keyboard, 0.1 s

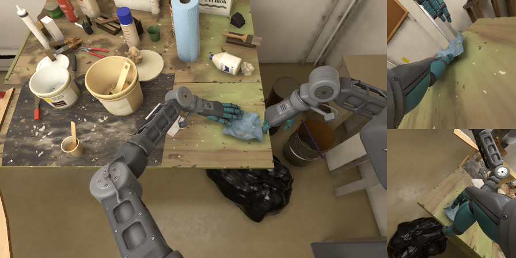R 254 700 352, 16 99 3, -98 16 -15, 36, tips 15 12 124, 15 82 125, 6 43 74, -10 40 66. L 61 817 455, 15 98 11, -99 16 -4, 30, tips 56 -104 74, 28 -144 97, 3 -154 101, -18 -144 97. Base. Camera 1587, -3 89 46, 100 4 0

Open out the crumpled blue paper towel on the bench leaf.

R> d1 r4 e3 L> a5 s8 q2 x15
